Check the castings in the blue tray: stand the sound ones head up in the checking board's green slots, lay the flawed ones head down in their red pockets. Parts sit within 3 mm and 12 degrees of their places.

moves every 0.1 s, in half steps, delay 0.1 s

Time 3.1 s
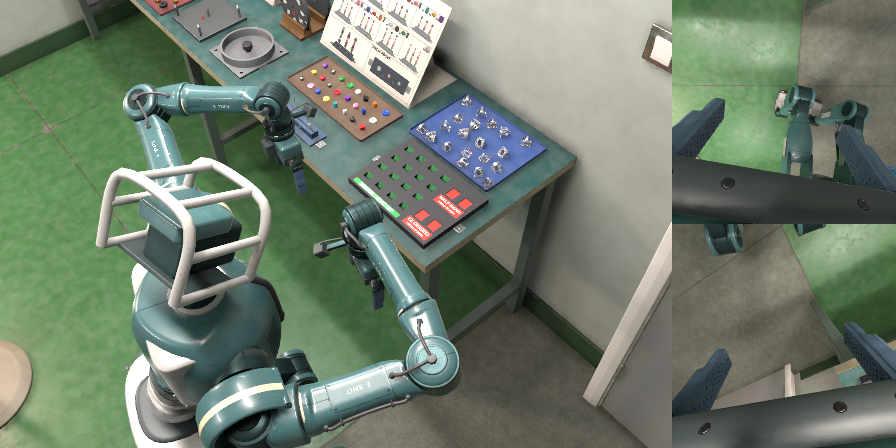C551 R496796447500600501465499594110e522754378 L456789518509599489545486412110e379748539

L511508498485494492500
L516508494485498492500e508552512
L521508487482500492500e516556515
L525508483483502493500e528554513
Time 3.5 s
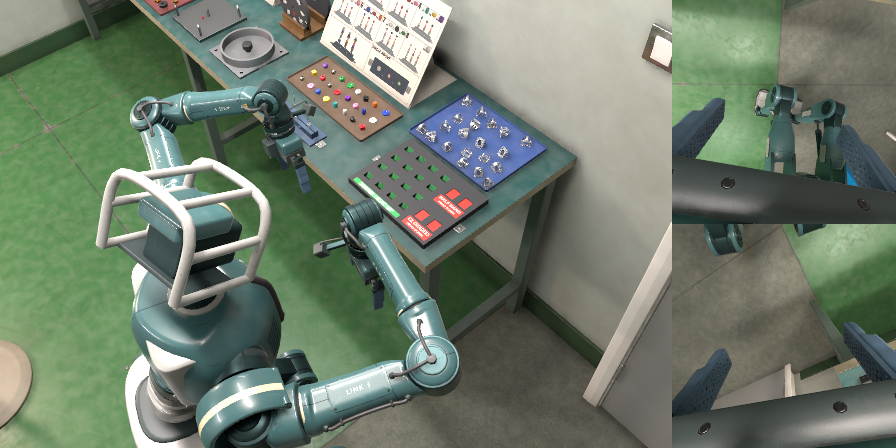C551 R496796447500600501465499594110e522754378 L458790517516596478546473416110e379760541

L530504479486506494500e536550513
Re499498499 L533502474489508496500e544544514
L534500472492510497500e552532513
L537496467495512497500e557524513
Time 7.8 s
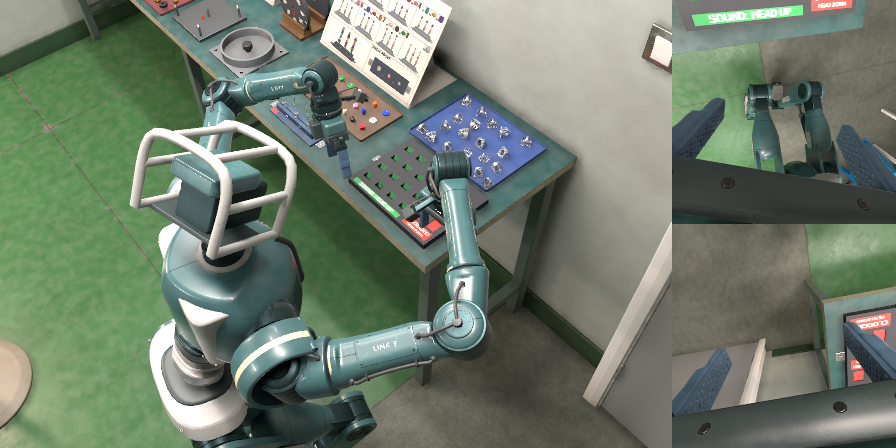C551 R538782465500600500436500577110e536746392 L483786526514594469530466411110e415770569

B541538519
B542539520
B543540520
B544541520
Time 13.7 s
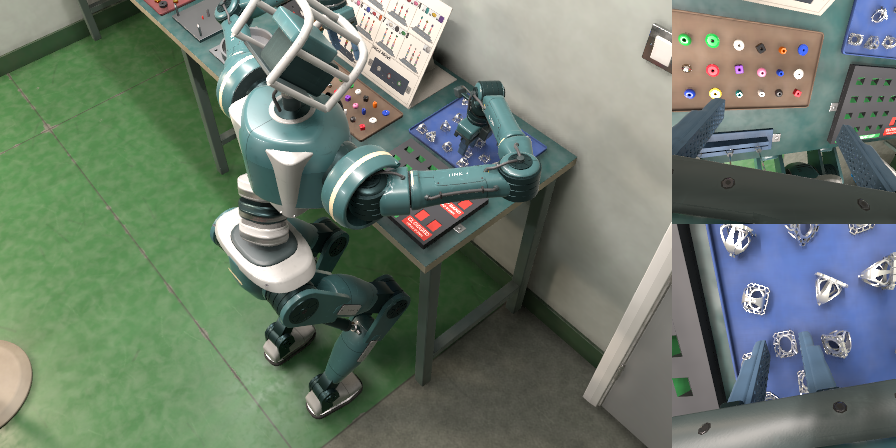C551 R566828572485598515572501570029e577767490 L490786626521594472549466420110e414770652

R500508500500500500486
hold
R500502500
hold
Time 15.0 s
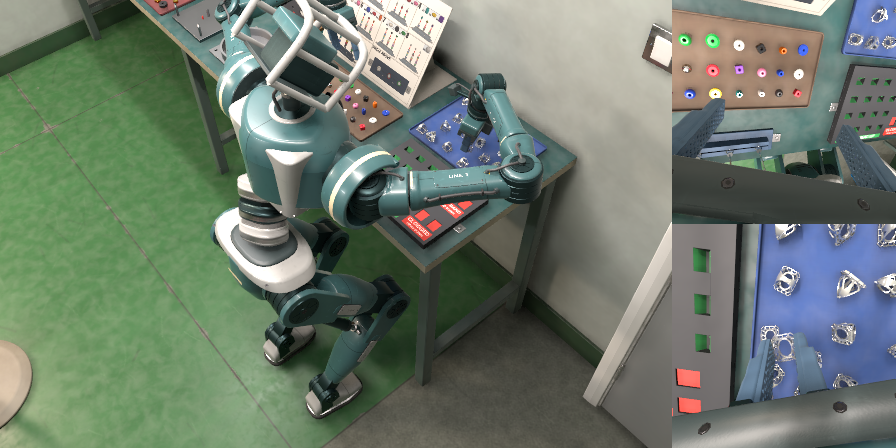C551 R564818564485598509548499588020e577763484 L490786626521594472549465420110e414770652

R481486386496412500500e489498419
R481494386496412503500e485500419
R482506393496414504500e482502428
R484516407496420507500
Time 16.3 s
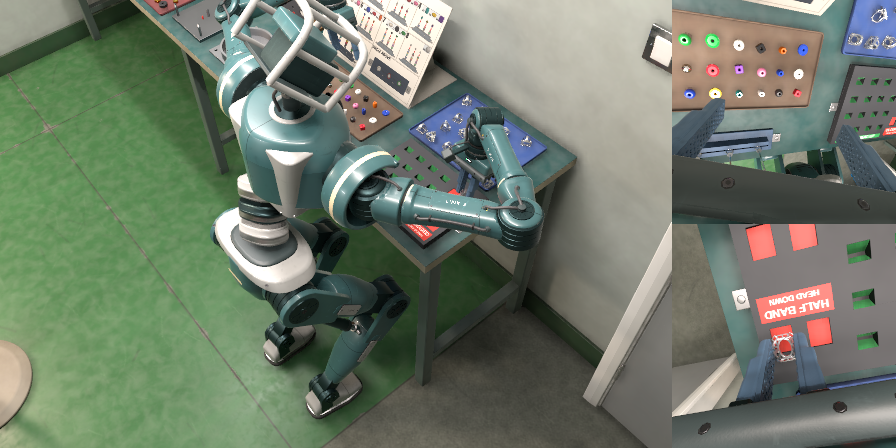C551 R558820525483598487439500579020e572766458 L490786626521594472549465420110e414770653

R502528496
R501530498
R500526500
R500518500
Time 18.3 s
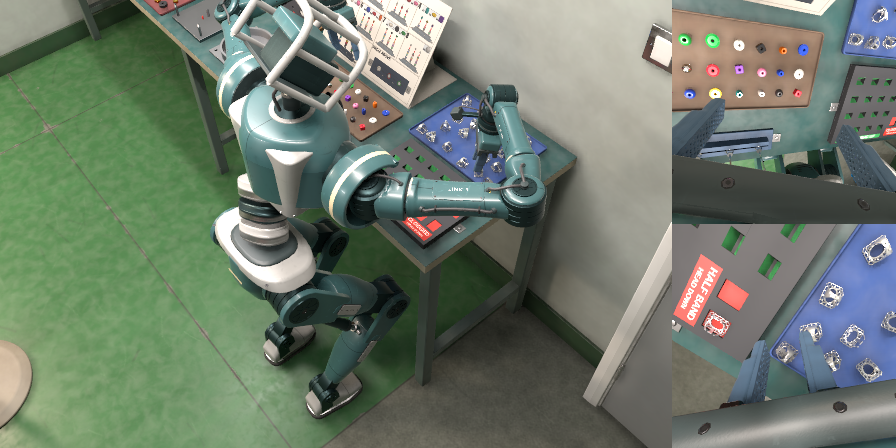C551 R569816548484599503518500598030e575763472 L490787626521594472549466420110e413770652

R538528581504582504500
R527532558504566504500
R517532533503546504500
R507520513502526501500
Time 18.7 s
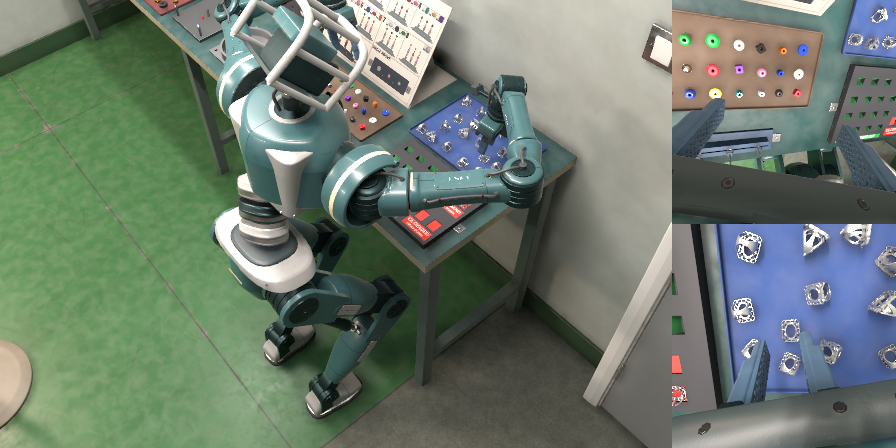C551 R577820565486598513569500573030e577764484 L490786626521594472549466420110e413770652

R503508504
hold
hold
R496506498502498501500
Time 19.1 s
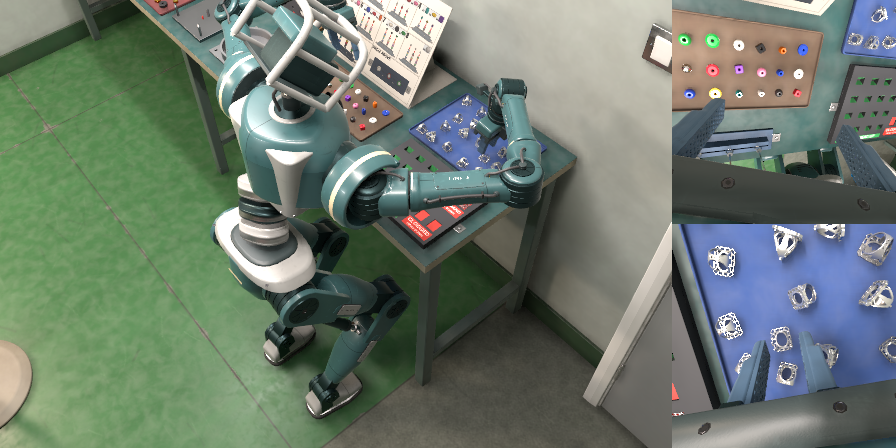C551 R578823567487598515577500564030e577765484 L490786626521594472549465420110e413770652

R494512495
R494520495502498501500
R496526498
R498528499
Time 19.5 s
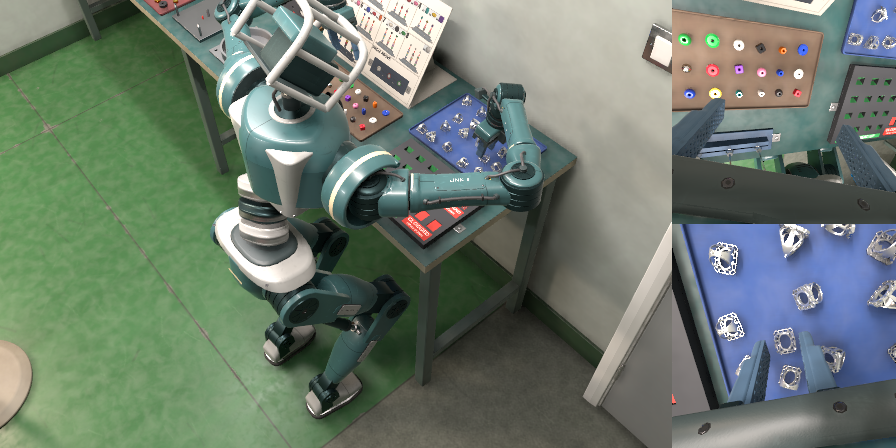C551 R577826566486598516576500565030e577767483 L490786626521594472549465420110e413770652

R498526499
R498516499
R500508500500500500486
hold
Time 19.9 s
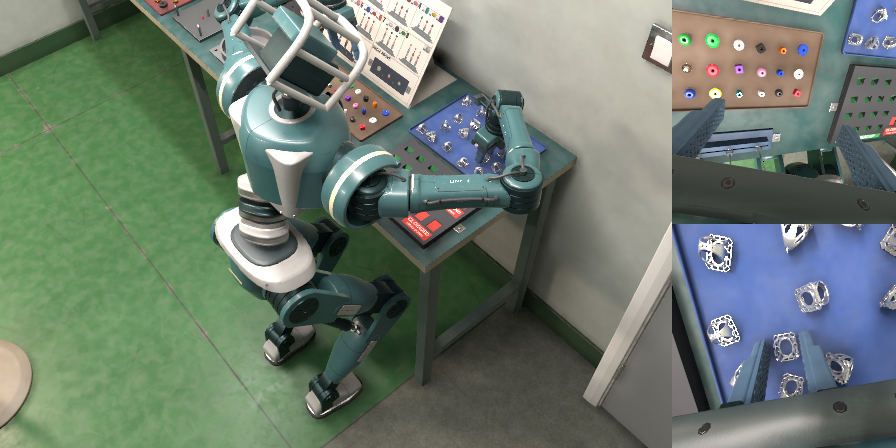C551 R576830566486598516576500565029e577769483 L490786626521594472549465420110e413770652

hold
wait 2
R500490500
R500478500500498500500
R498462499500492500500
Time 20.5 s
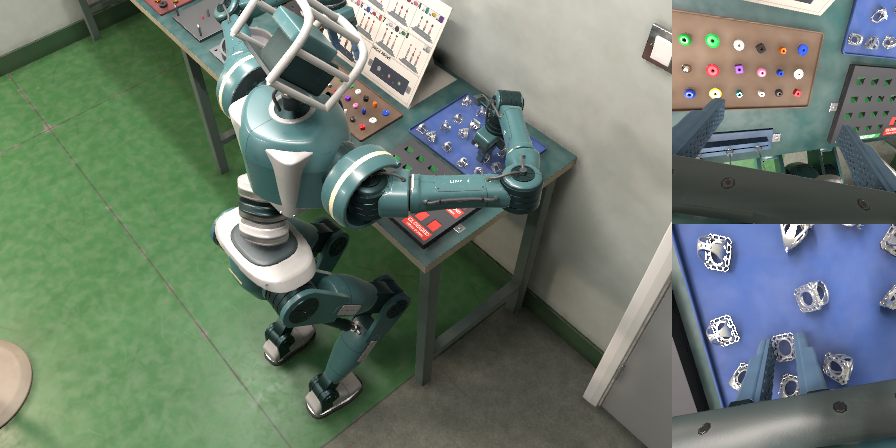C551 R576830566486598516576500565020e577769483 L490786626521594472549465420110e413770652

R493452492499478497500
R478450469498450495500
R460456445496426494500
R448466429496414494500e495482460
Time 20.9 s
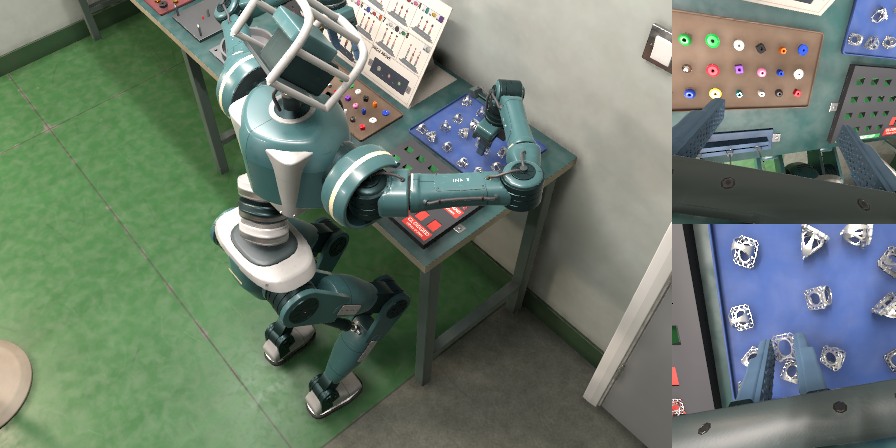C551 R574821563485598513562499578020e577765481 L490786626521594472549465420110e413770652

R443476422496410496500e494482459
R440488419496408500500
R440498419496408504500
R445508426496412504500
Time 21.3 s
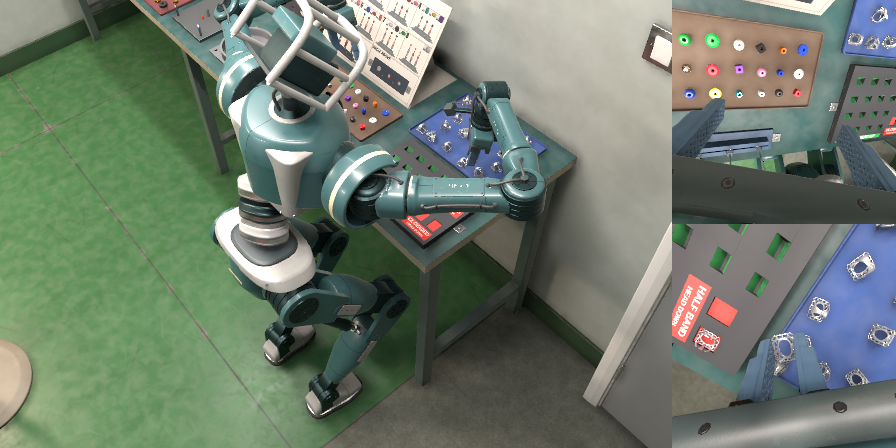C551 R563815548485599502503499600020e575762472 L490787626521594472549465420110e413770652

R452516436496420507500
R465524454496436507500
R480526472497454505500
R492518489498474504500
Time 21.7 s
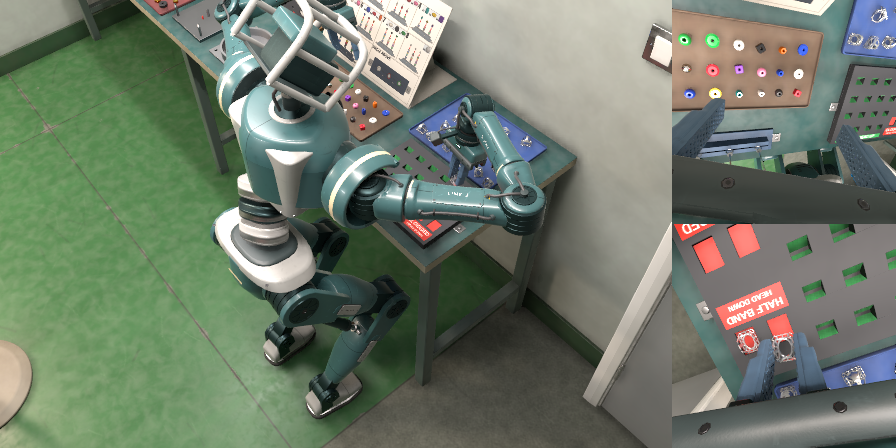C551 R553818534484598490449500586020e574765466 L490786626521594472549465420110e413770652

R497506496
hold
hold
R499514502
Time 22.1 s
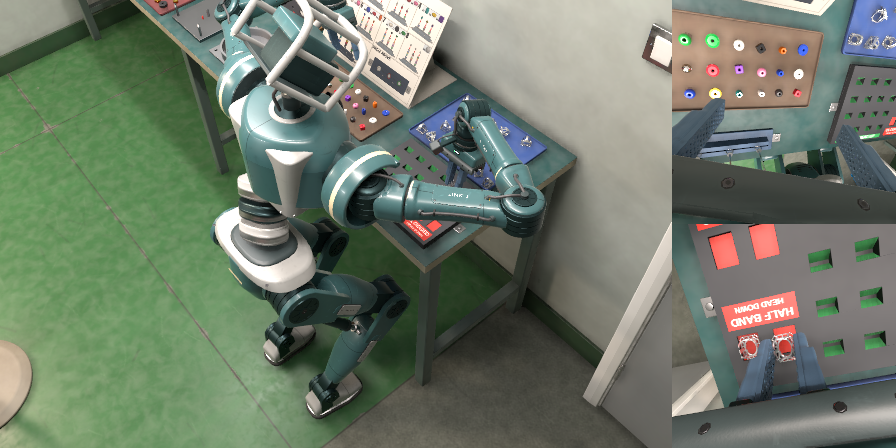C551 R552821533483598488439500579020e574766466 L490786626521594472549465420110e413770652

R499530502500502500500e501502498
R500534500e501508498
R500526500e500510500
R500518500e501510498
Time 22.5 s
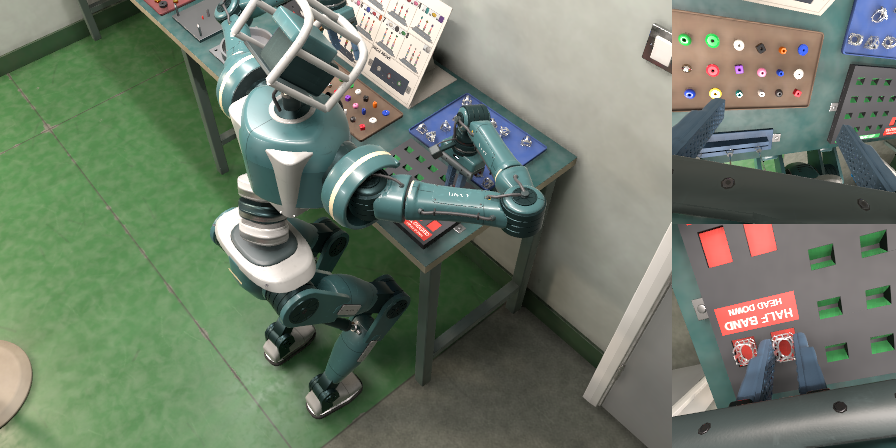C551 R552825533483598488440500580020e575767467 L490786626521594472549466420110e413770652

R500510500500500500514e500502500
R500502500500500500510
hold
hold
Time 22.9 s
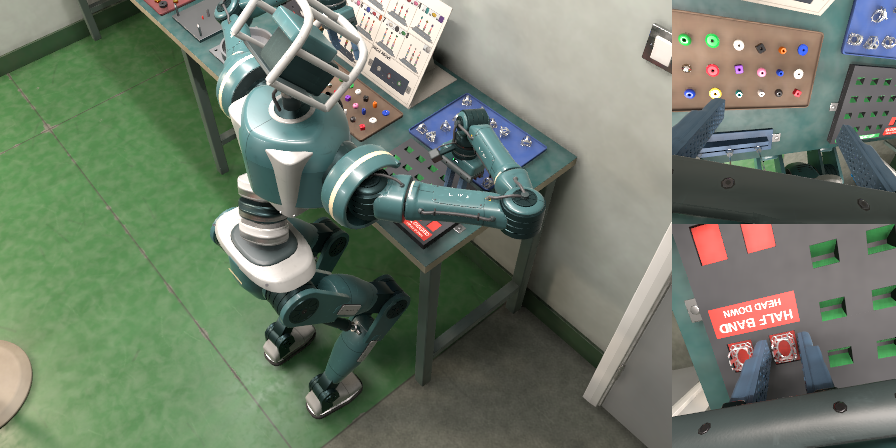C551 R552828533483598488440500580030e575768467 L490786626521594472549465420110e413770652

R500498500
R500488500
R501476503
R504458509506498496500
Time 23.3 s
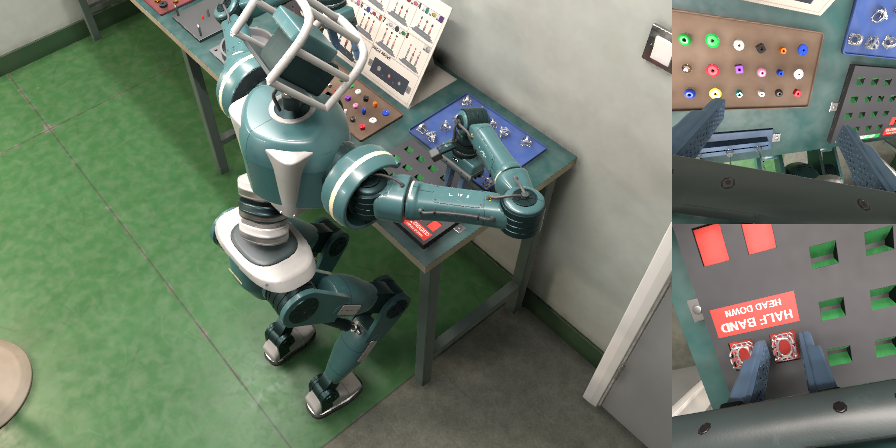C551 R552826533483598488440500580030e575768467 L490786626521594472549465420110e413770652

R513448524512494490500
R532454561521490481500
R553468600529486474500
R565484621533484469500e509486563
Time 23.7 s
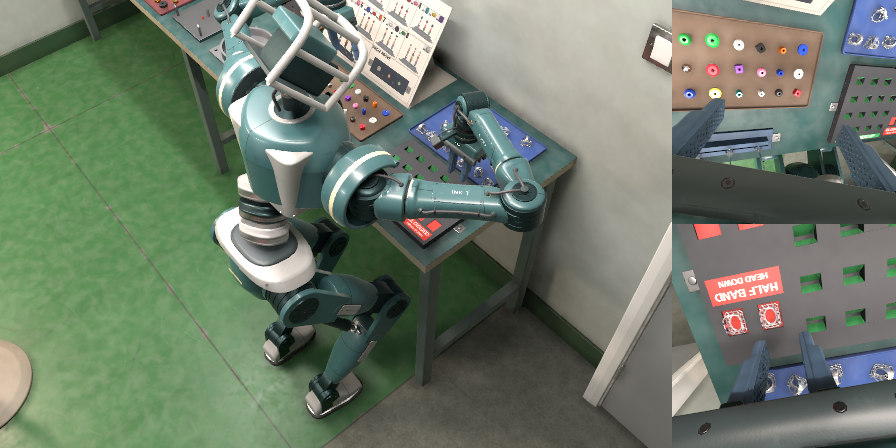C551 R557817542493600498436497576030e575764468 L490786626521594472549466420110e413770652

R567498627532484467500
R567512622530484466500
R560524613527484469500
R545534585525486472500
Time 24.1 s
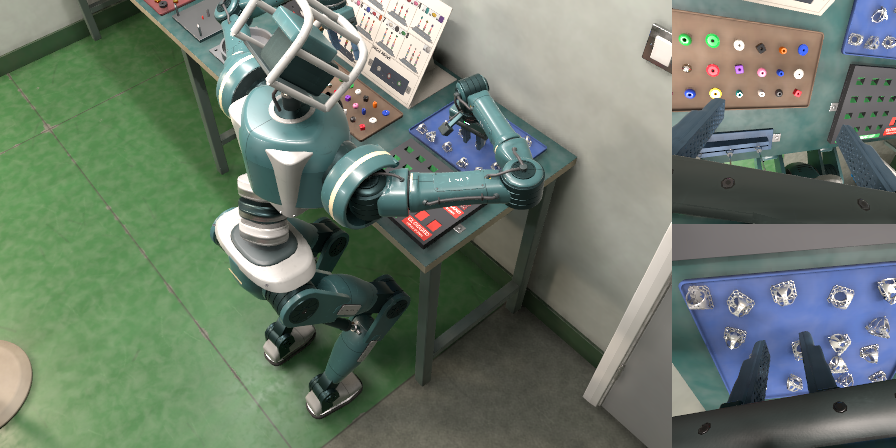C551 R570817567515597520426497568030e577763482 L490786626521594473549466420110e413770652

R529536554521490477500
R514526525
R504510509504498496500
hold
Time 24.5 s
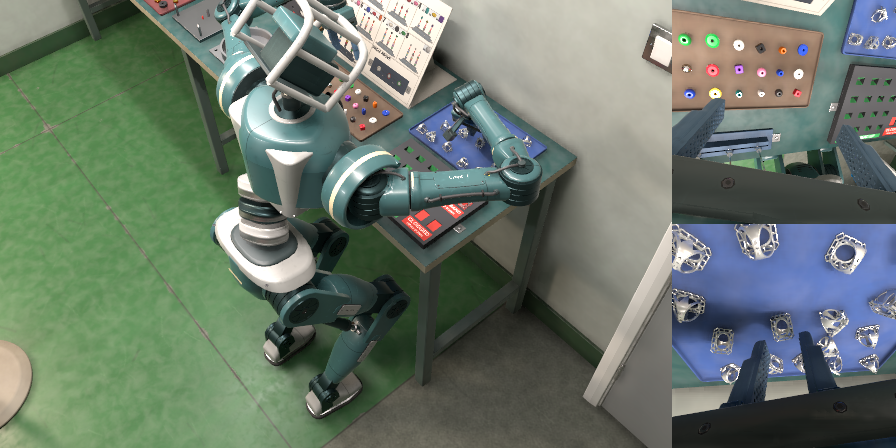C551 R576822578525592531423500563030e577767488 L490786626521594472549466420110e413770652

hold
hold
hold
R502518501
R501534503
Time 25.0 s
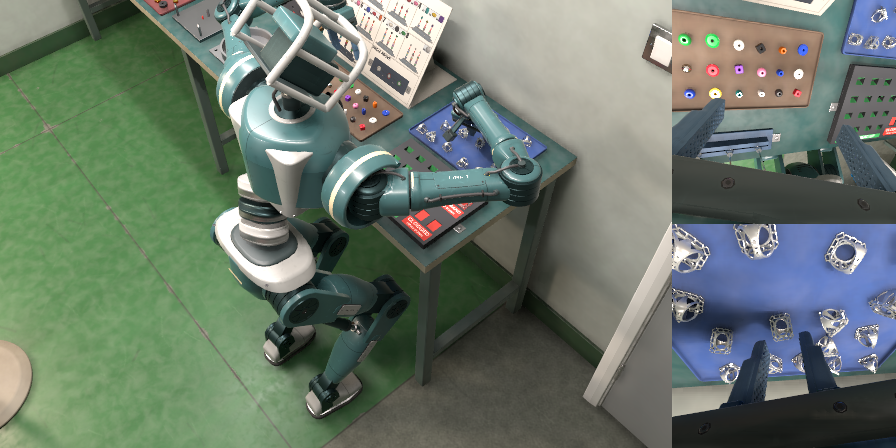C551 R576822578526591532422500563030e577768487 L490786626521594472549465420110e413770652

R501538503
R500530500
R500520500
R500510500502500501488
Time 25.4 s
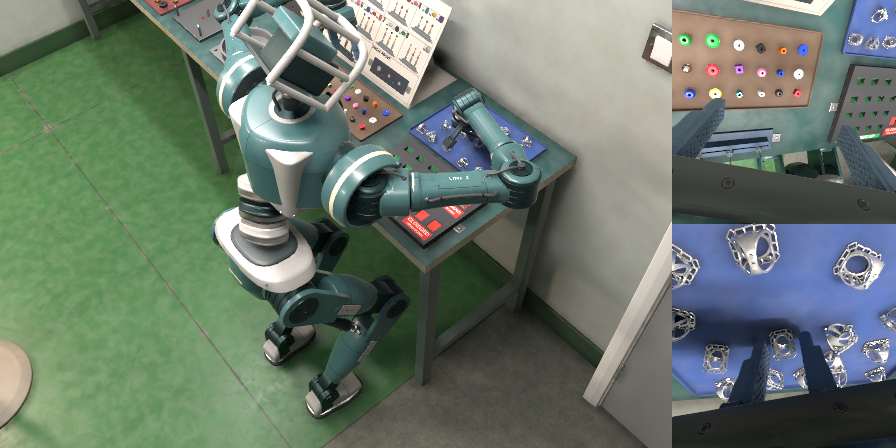C551 R576829578526591532422500563030e577771488 L490786626521594472549465420110e413770652

hold
hold
hold
R500498500
R500488500
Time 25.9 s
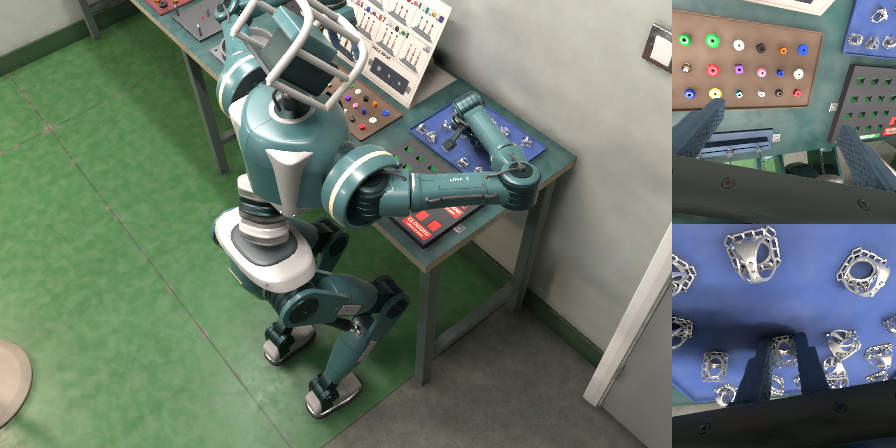C551 R576831578525591532422499563022e577772488 L490786626521594472549465420110e413770652

R499474497497500501500
R495456493491502509500
R483444480483506521500
R461444454471510537500
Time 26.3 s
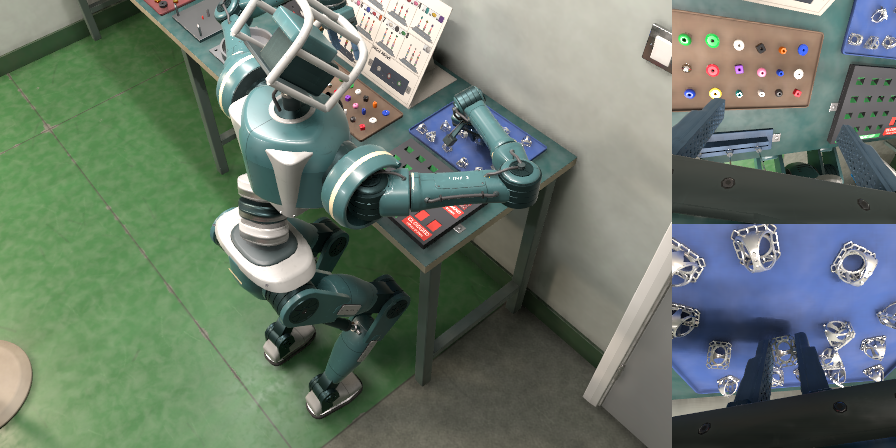C551 R575825577523593530423499564022e577769488 L490786626521594472549465420110e413770652

R436454426457514550500
R422470410450516556500e498478504
R417484407446516556500e499494506
R422498410446514551500e501512503
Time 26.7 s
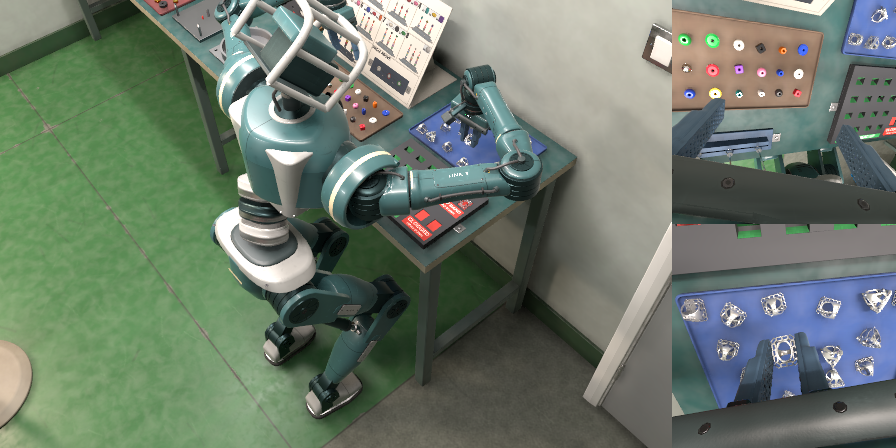C551 R564816564493600503430493571022e577763488 L490786626521594472549465420110e413770652

R429510418447512548500e501520507
R447522440456510539500e501526507
R469528464469508527500
R486520484482504513500
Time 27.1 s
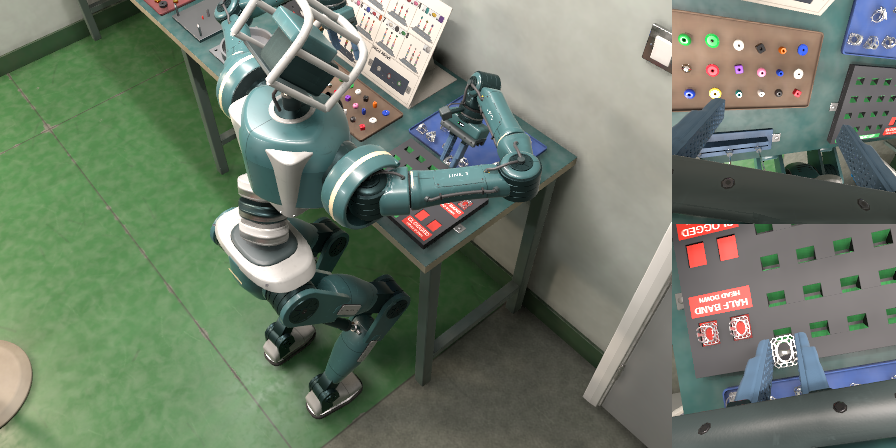C551 R549817548461588472438498579022e577767489 L490786626521594472549465420110e413770652

hold
hold
R500500500500500500500
R500502500
R501516498499500502500
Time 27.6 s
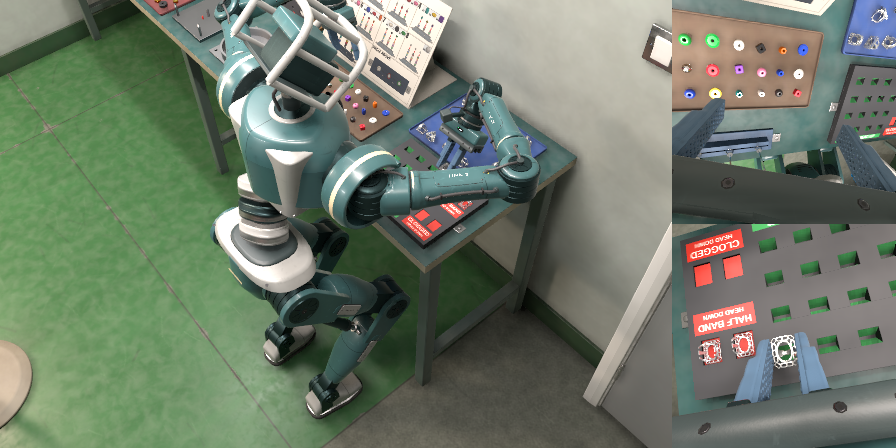C551 R548819546455583466440500580022e577769491 L490786626521594472549466420110e413770652

R501530498
R500532500499500502500
R500526500
R500518500
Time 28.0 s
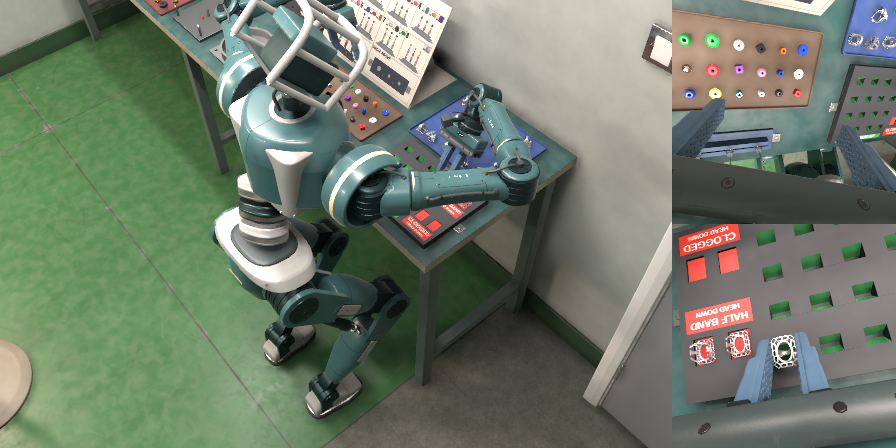C551 R548824546454582465440500580022e577772491 L490786626521594472549466420110e413770652

R500510500502500501514
R500504500500500500508
R500500500500500500500
hold
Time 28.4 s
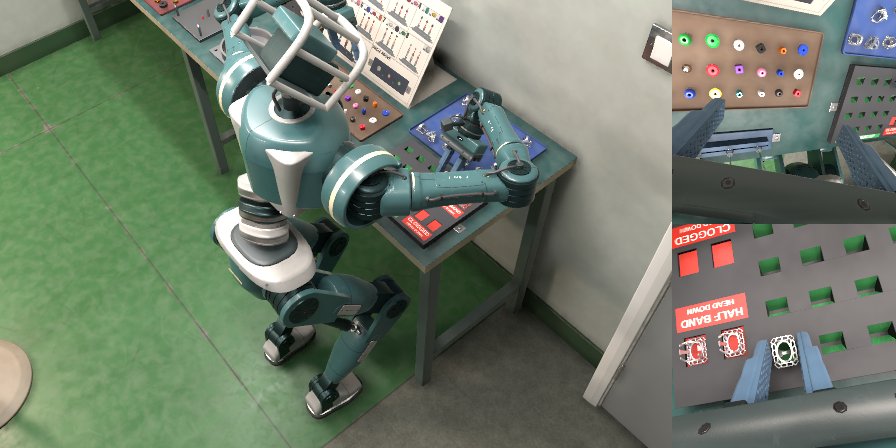C551 R548827546454582466440499580030e577773491 L490786626521594472549465420110e413770652

hold
R500488500
R500474500500502500500
R502458510501510498500
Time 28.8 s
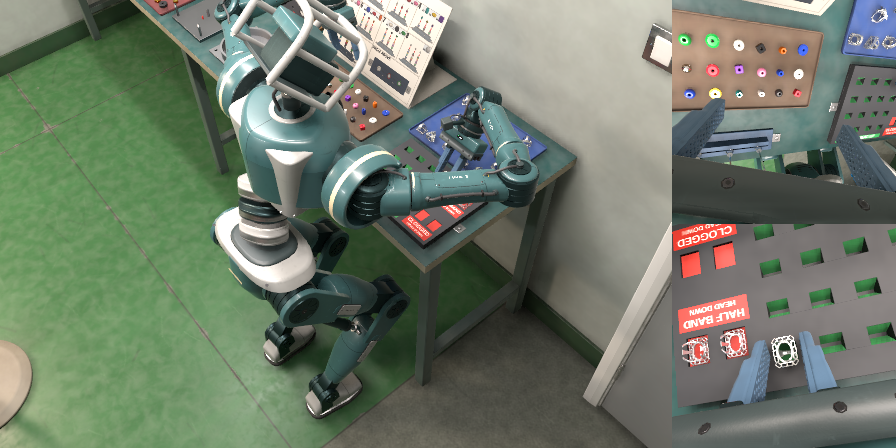C551 R548825546454582466440499580030e577773491 L490786626521594472549465420110e413770652

R505450527502520496500
R512454571502536492500
R520470613502552492500e493478559
R522488636501560494500
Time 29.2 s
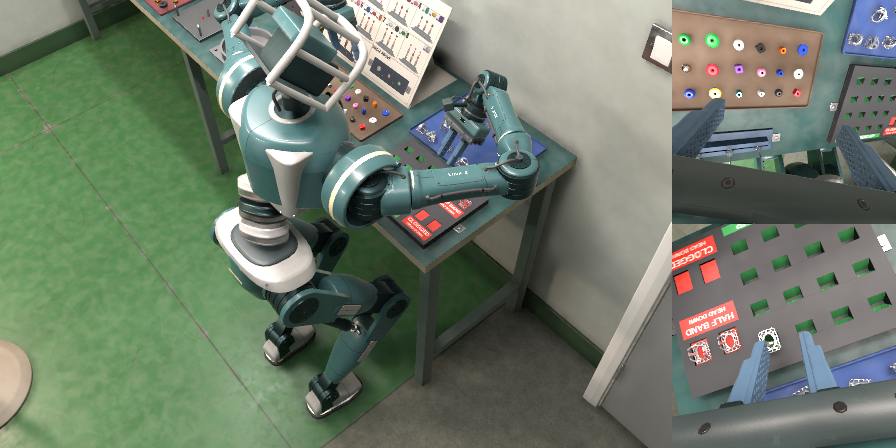C551 R549816556451584476456500590030e577769493 L490786626521594473549466420110e413770652

R524502641502560496500
R522516636503558499500
R520528626503556499500
R517538596502550501500
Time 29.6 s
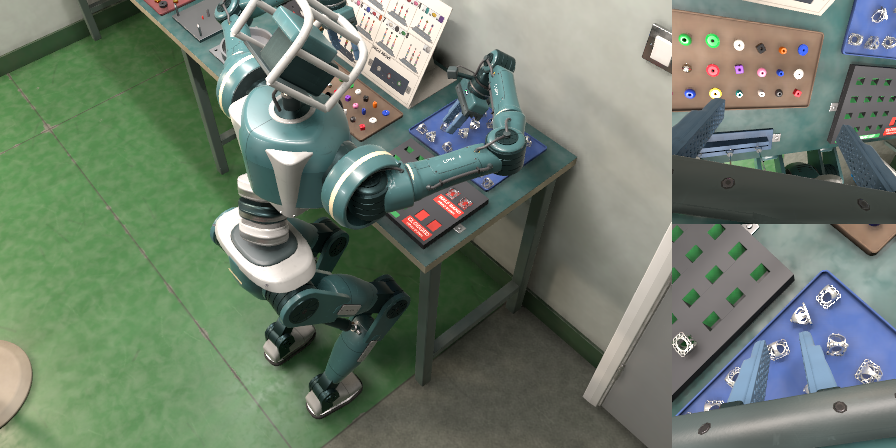C551 R554816584446584498497501600030e573768510 L490786626521594473549466420110e413770652

R512540562501538503500
R505526530502522501500
hold
R502502501
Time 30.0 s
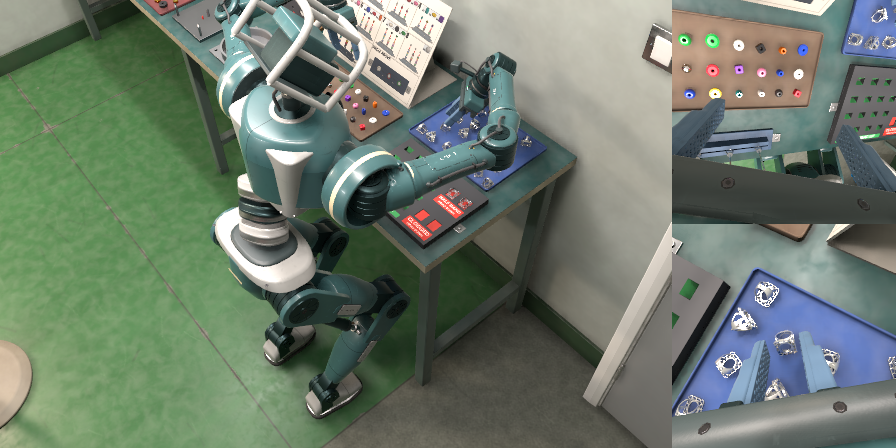C551 R556823596446584511520501598030e570772517 L490786626521594472549466420110e413770652

hold
R500504500
R498516499
R497530496502502501500
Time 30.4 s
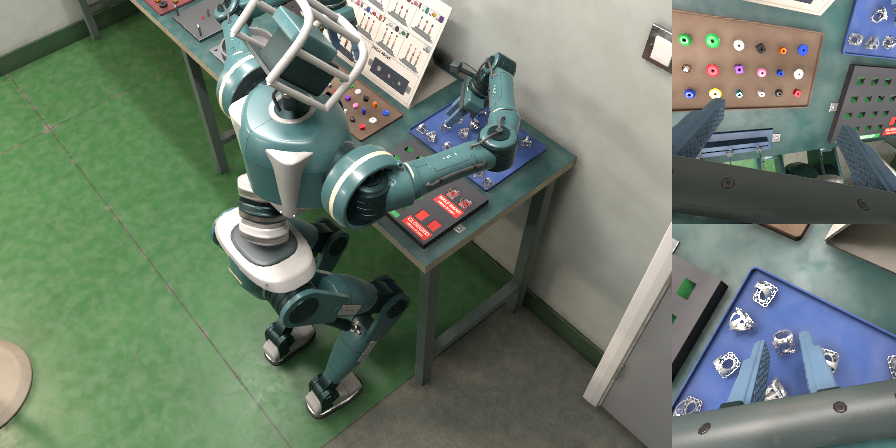C551 R556823596447584511520500598030e570772517 L490786626521594472549465420110e413770652

R497534496
R498530499
R499518502
R500510500500500500488
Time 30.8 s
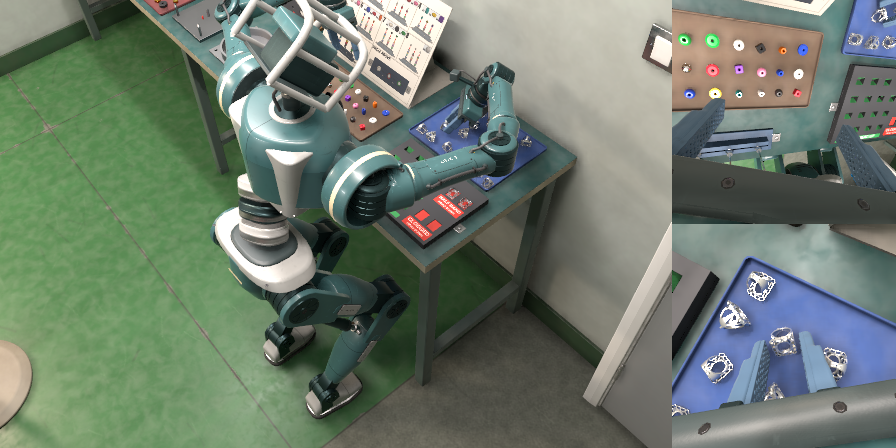C551 R556830595446584512521499598030e570776516 L490786626521594472549465420110e413770652

hold
hold
hold
R500498500
R500490500500500500495
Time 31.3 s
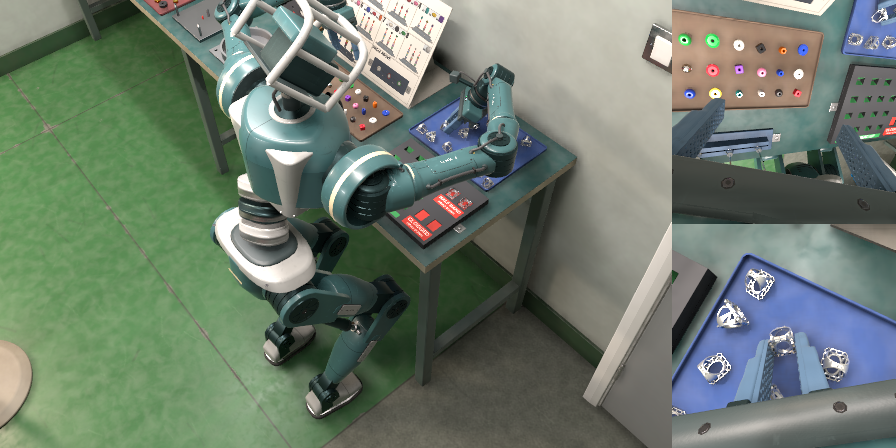C551 R556830595446584512521499598022e570776516 L490786626521594472549465420110e413770652

R500476500
R497460496504496493500e506468487
R495450487509488482500
R491450464517478466500
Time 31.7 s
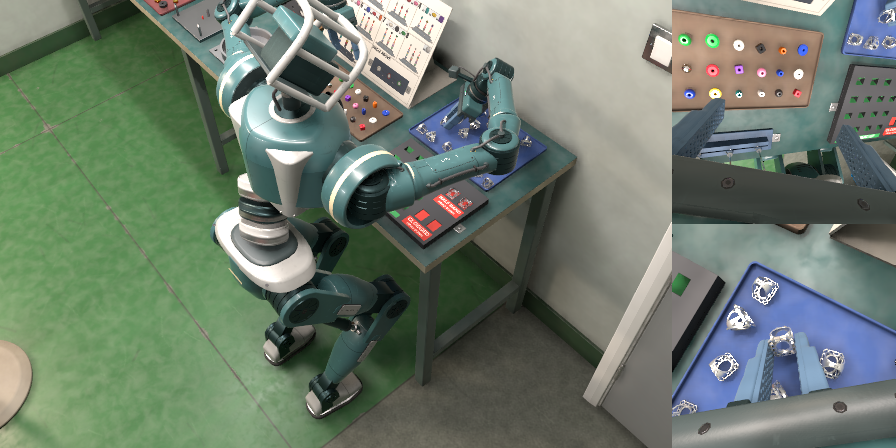C551 R555824595449585513519497598022e571773515 L490786626521594472549465420110e413770652

R482458442523470453500
R476466423525462445500
R470476412520458441500
R468486408515456438500
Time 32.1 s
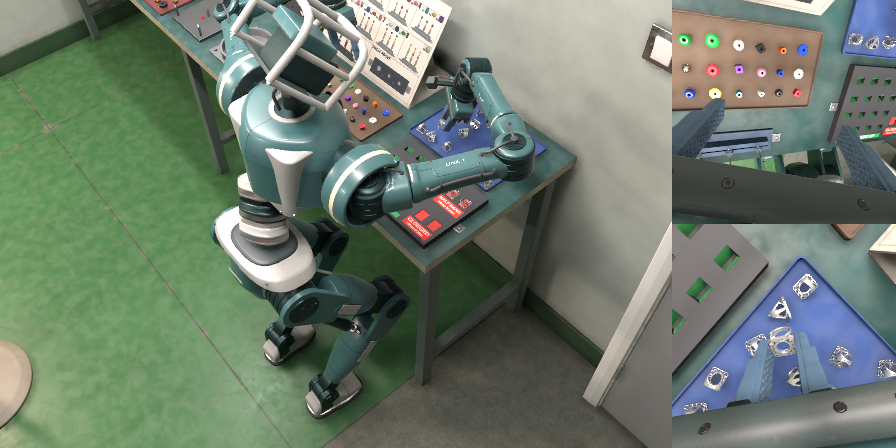C551 R552816582478596519492479597022e575762500 L490786626521594472549465420110e413770652

R467492405509456437500
R468502412503458439500
R472512421498460441500e493466487
R479522443495466451500
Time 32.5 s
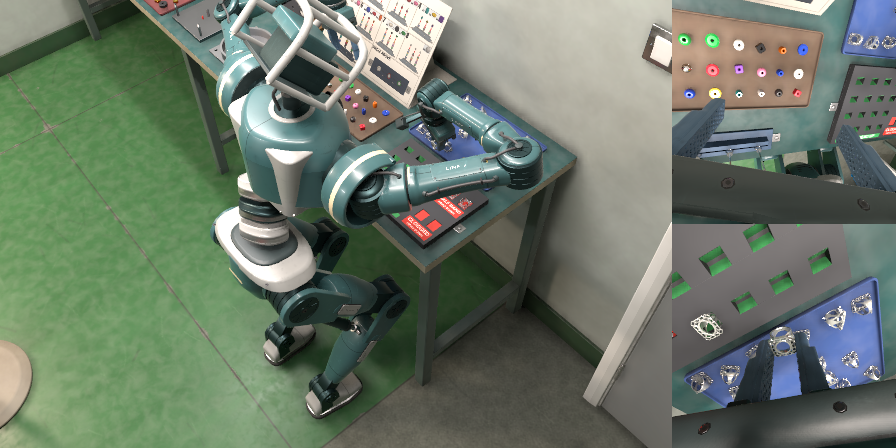C551 R545815563516595525454485588022e576754487 L490786626521594472549465420110e413770652

R488526465495476462500
R495518484497488479500
hold
R500502500498500499500
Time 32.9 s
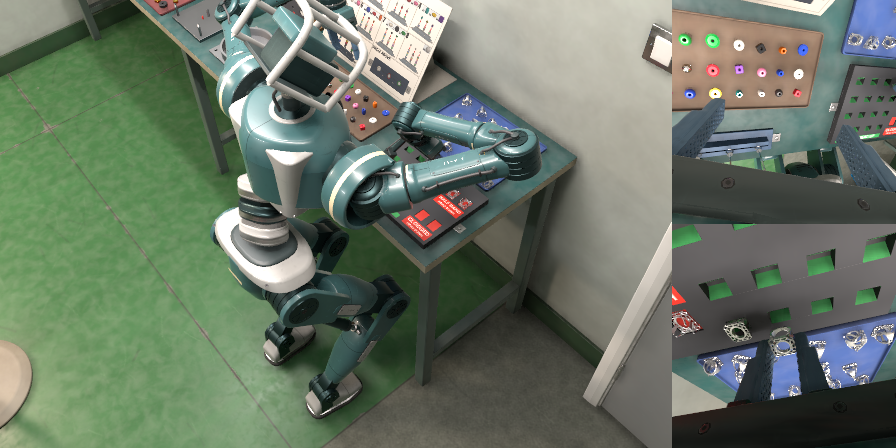C551 R543820557534590527440499580022e575751490 L490786626521594472549465420110e414770653

R500500500
R500500500
R500512500
R502528501
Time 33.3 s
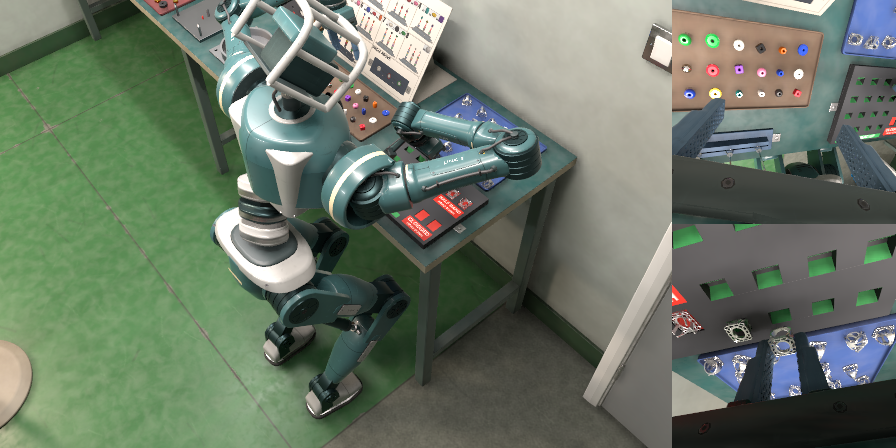C551 R543820557535590526440500580022e575751491 L490786626521594472549465420110e414770653

R499534502500498500500
R499530502
R498520499
R500510500500500500515
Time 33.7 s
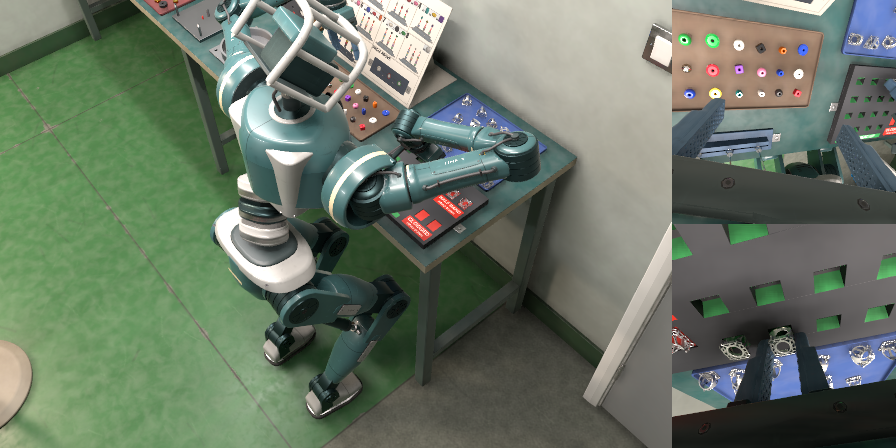C551 R543826557535590526440500580022e575755493 L490786626521594472549465420110e414770653

R500502500500500500508
hold
hold
hold
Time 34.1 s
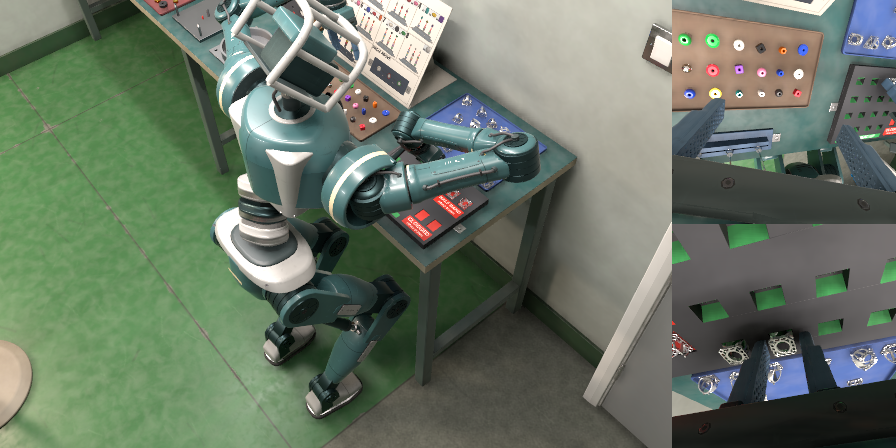C551 R543827557535590526440500580030e575756493 L490786626521594472549465420110e414770652

R500492500
R500480500
R506462501500502500500
R516450504500504500500
R554454513499510502500
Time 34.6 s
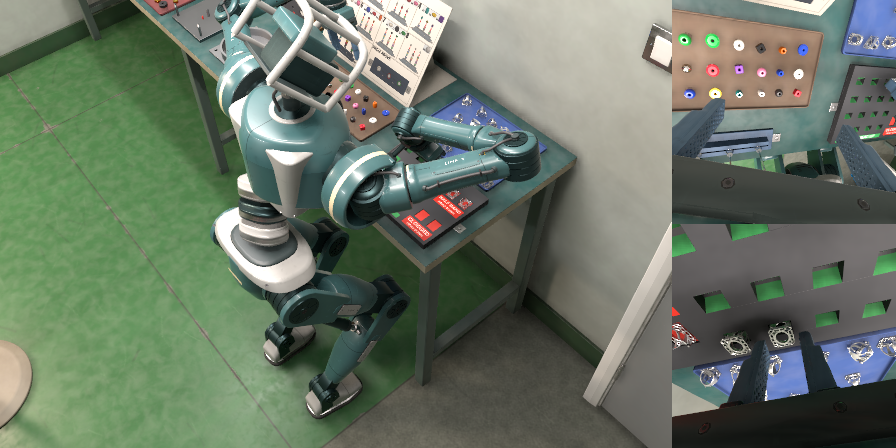C551 R543823557535590526440500580030e575753492 L490786626521594472549465420110e414770652

R596466523499516502500
R624482528499518502500e499500466
R631498529497518501500e502502479
R631514529497516501500
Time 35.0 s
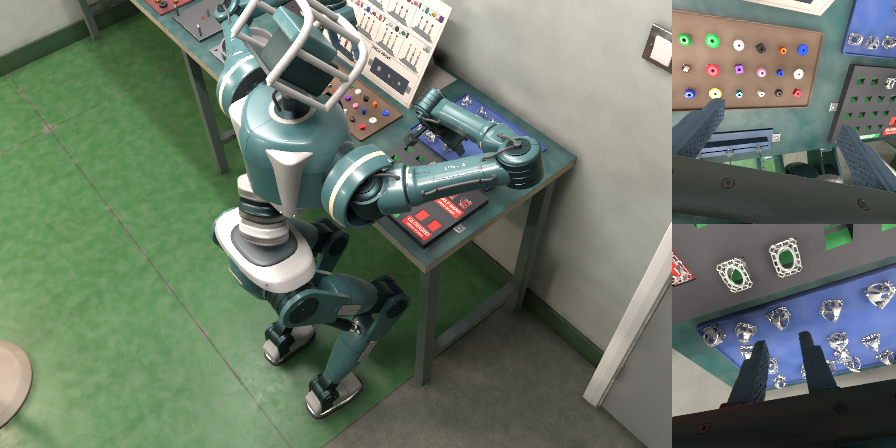C551 R560815561535591522448500585030e575751484 L490786626521594472549465420110e413770652

R623526527500516500500
R595536520500514500500
R560538514498512499500
R530528508
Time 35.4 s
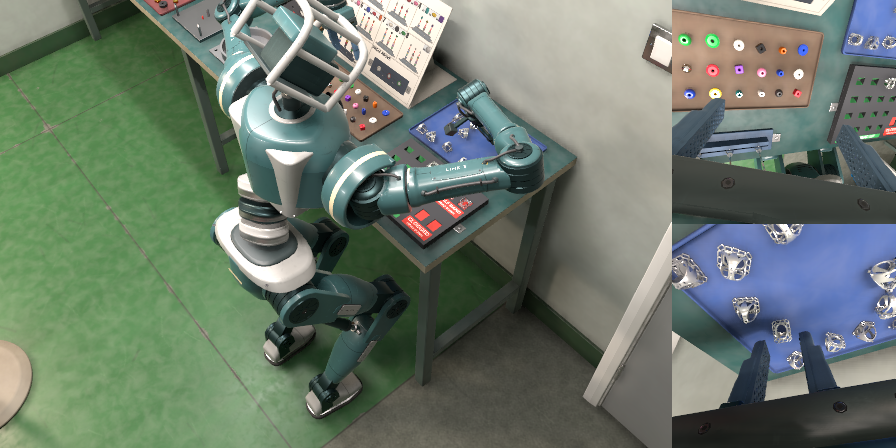C551 R585820566536592517458500591030e576754485 L490786626521594472549466420110e413770652

R510514503501502498500
hold
hold
hold
